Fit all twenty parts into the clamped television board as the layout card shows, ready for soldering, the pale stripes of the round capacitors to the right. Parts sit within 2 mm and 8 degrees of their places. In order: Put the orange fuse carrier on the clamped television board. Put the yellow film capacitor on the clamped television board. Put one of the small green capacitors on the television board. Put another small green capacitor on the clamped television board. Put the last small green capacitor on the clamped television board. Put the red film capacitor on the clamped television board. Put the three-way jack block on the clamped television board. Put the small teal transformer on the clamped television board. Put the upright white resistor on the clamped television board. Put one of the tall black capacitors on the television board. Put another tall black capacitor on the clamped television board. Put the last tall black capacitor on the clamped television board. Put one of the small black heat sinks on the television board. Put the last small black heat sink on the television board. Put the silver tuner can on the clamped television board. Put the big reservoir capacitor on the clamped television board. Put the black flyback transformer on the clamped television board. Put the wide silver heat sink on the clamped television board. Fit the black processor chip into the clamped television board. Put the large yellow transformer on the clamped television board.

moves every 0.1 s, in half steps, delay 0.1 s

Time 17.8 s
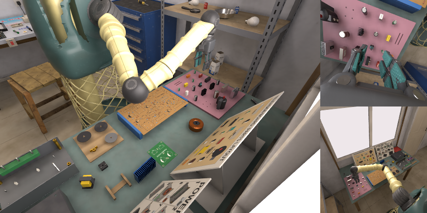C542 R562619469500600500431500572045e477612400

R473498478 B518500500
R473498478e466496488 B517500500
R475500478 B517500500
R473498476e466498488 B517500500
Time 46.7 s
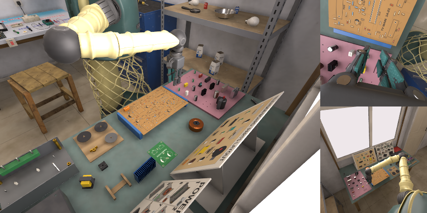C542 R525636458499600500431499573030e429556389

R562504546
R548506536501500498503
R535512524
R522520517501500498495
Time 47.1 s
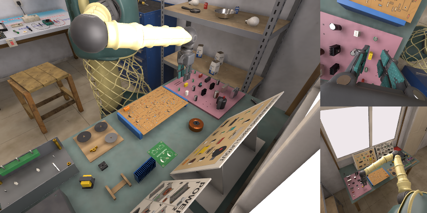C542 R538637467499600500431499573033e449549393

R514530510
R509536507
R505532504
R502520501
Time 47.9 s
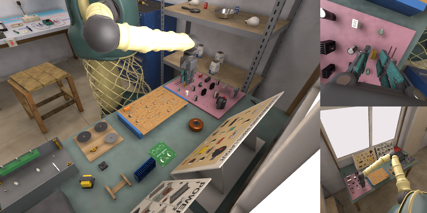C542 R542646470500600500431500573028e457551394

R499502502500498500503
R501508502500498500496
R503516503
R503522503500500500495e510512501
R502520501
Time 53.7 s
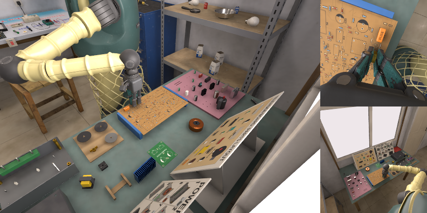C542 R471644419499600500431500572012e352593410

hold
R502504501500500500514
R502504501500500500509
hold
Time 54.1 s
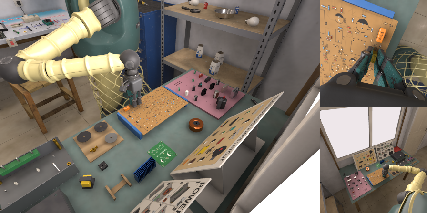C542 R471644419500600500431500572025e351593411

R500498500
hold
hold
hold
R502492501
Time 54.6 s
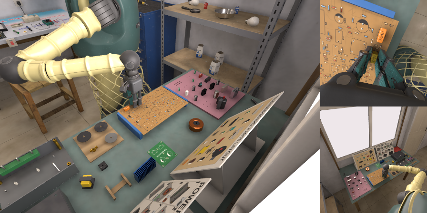C542 R471645419500600500431500572021e351593411

R502484501
R499478502
R498478501
R499476502
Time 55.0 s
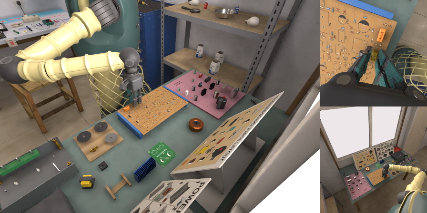C542 R471641419500600500431500572021e352594410

R503474503
R510476507
R519480514
R535488524
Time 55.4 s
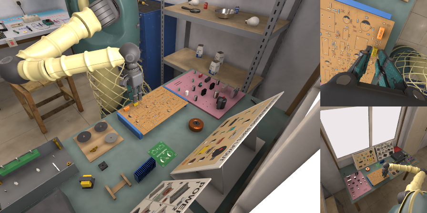C542 R473636420500600500431500572021e353593410

R549496534500500500505
R562500544
R573500551
R579498553
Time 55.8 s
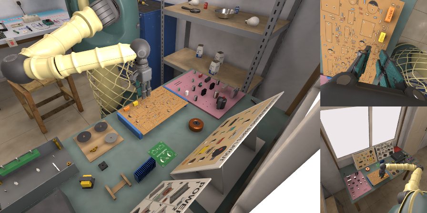C542 R484635427500600500431500572026e365587402

R582498554
R584498555
R584498555
R584498555
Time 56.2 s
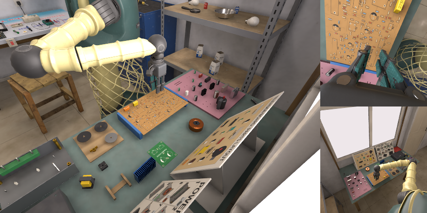C542 R502635439499600499431500572026e389574392

R582500556501500498505e619444483
R576500554
R570502548
R558504539
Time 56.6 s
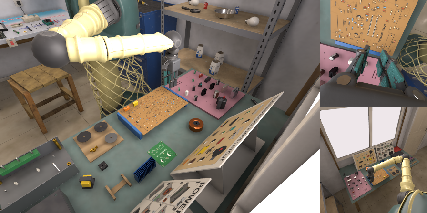C542 R519635450499600499431500572031e415561388

R546510529
R532516519502500499497
R519522514
R510532507
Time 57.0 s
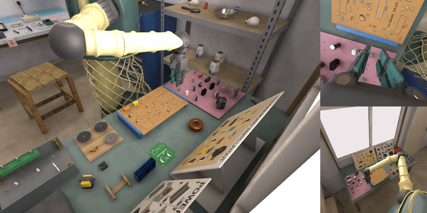C542 R528638456499600500431499572028e430555389

R507538504
R503532503
R499522502
R498510499
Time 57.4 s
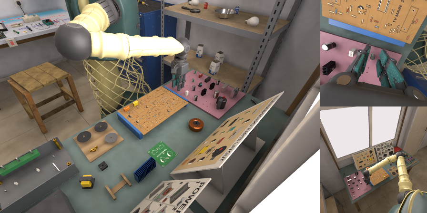C542 R529645457499600500431499572028e435555389

hold
hold
R499500502
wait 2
R500502500498500499503
R500508500498500499496
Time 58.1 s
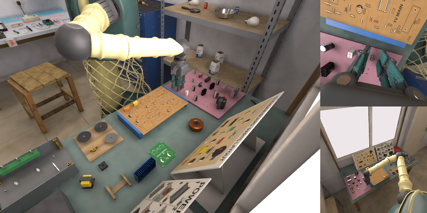C542 R529646457500600500431500572028e434556389

R500516500
R499520498499500502497
R499518498
R498512499
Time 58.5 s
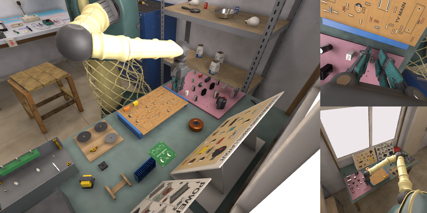C542 R528650456499600500431500572022e435556389

hold
hold
R500500500501500498486
hold
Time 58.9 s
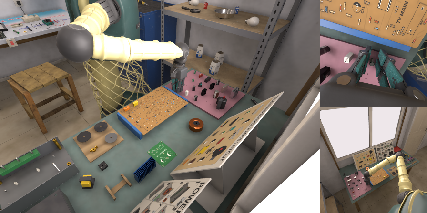C542 R528651456499600500431500572022e436557389

hold
hold
R501498502499500502495
hold
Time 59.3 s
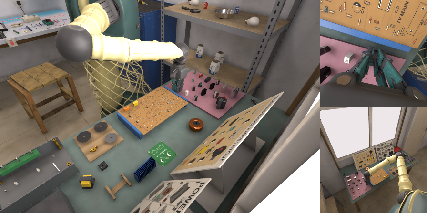C542 R528651456500600500431500572012e435557389

hold
R500500500
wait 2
R499492502
R500484500
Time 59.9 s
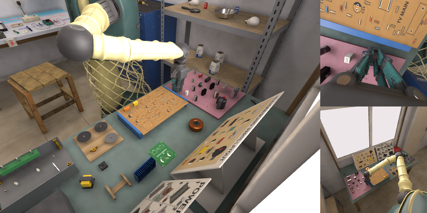C542 R528651456499600500431500572012e436557389

R500474500
R499466502
R498460499e484500498
R495460496
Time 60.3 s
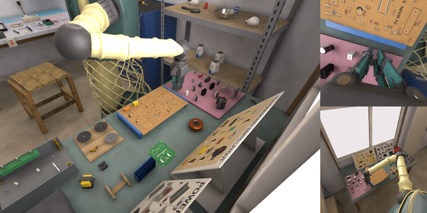C542 R528646456499600500431500572012e434556389

R481468484500500500500
R470476473
R456486457
R449494444
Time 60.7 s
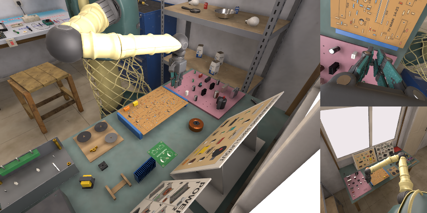C542 R525639453500600500431500572012e426557388

R439500437
R434500432
R433498429
R435498428
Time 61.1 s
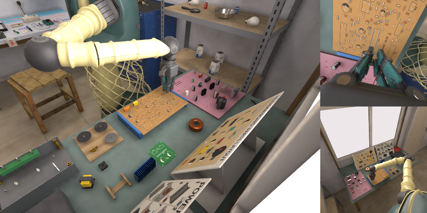C542 R512638439500600500431500572012e403567389

R440498431
R446500439
R457500453
R470500465
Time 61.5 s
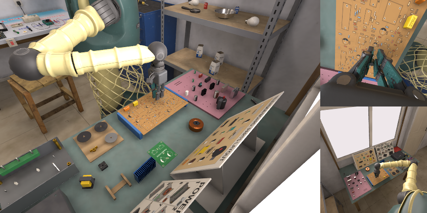C542 R499638424500600500431500572012e382578394

R482504474
R490510485
R493514494
R498514499
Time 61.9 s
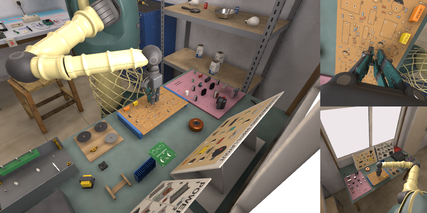C542 R494639418500600500431500572012e376582396

R499510502
hold
hold
hold
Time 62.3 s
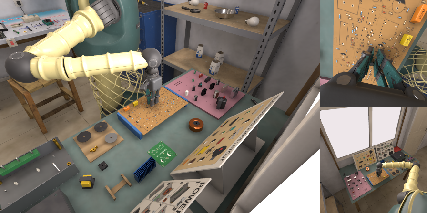C542 R494642418500600500431500572012e375582397

hold
hold
R501498502
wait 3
R499500502
R498502501
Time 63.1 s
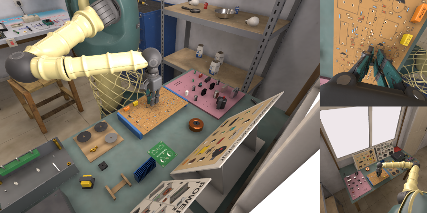C542 R494642418500600500431500572012e376582397

R498506501500502500500
R498506501
R499506502
R499508502
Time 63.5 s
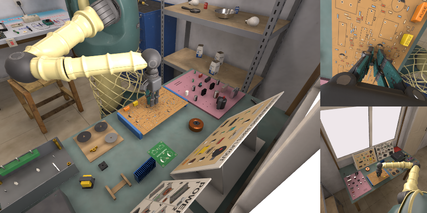C542 R493643418500600500432500573012e375583397

R499510502
R500510500
hold
hold
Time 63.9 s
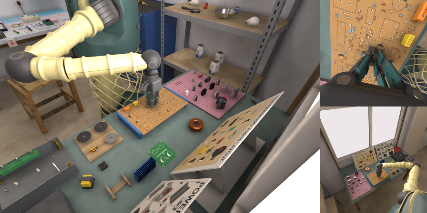C542 R493644418500600500432500573012e375582397

hold
R499502502500500500515
R499502502500500500509
hold
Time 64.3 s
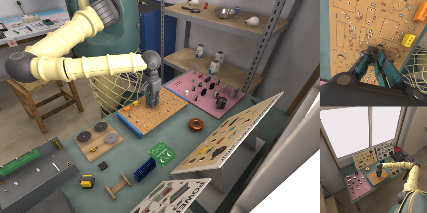C542 R493644418500600500432500573028e375583397

hold
hold
hold
R500492500
R502482501
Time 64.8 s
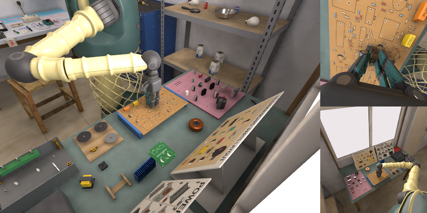C542 R493645418500600500432500573021e375583397

R502478501
R502476501
R502474501
R503472503
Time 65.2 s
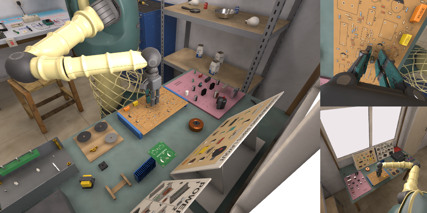C542 R494640418500600500432500573021e375583397

R511476513
R521482522500500500504
R535490537
R547496548
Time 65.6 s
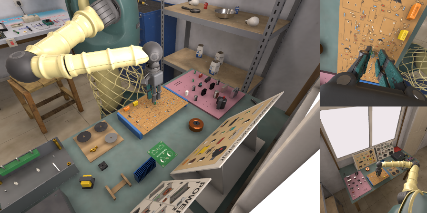C542 R496635421500600500432500573021e378581395

R558498562
R566498570
R568500575500498500500
R570500576
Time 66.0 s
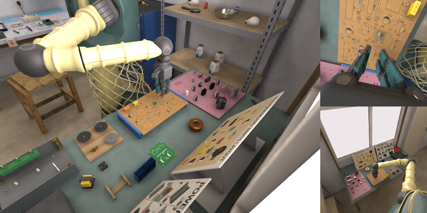C542 R508635433500600500432500573025e396571390

R572500576e617446491
R572502576
R572500578
R574496577501500498505
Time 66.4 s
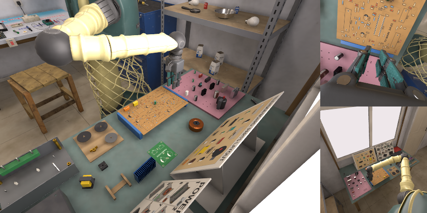C542 R523636449499600499431500572025e422558388

R574496577
R573498574501500498497
R568496569
R561496565
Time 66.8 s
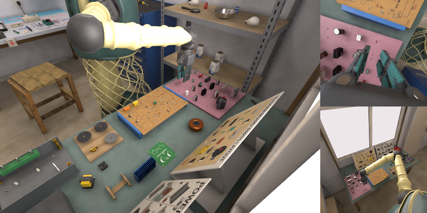C542 R539635465499600499431500572027e448548392

R551502556
R540508544e559498521
R529516529
R519524516
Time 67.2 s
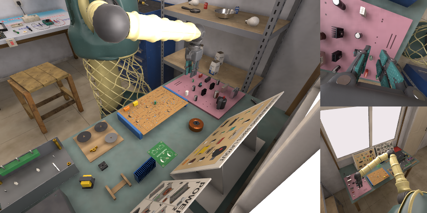C542 R550636477499600499431500573028e466544399

R510532509
R505538505
R501532504
R499520502
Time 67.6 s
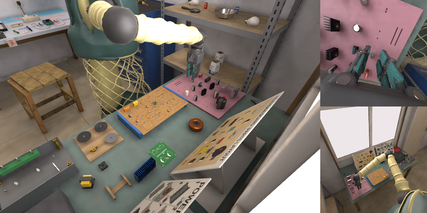C542 R553643480499600499431500572028e471546400

R500510500
hold
hold
hold
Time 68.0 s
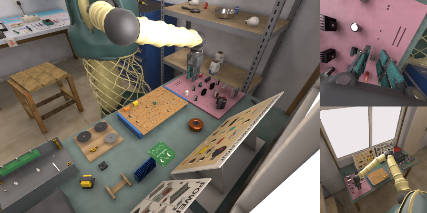C542 R553646480500600500431500572028e472547400

R498504501
R498510501500500500496
R498518499
R500524500
R500522500
